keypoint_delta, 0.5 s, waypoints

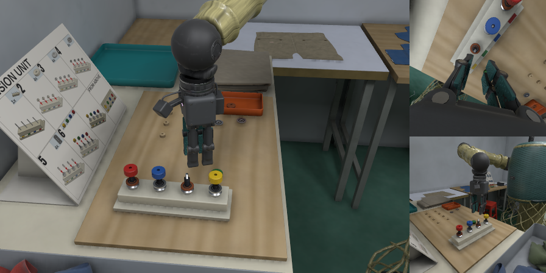R -15 487 629, 0 100 0, -22 0 98, 30. Base. Camera 1426, 0 58 81, 100 0 0

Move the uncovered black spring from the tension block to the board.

R489515484500500499500500499 B500500500
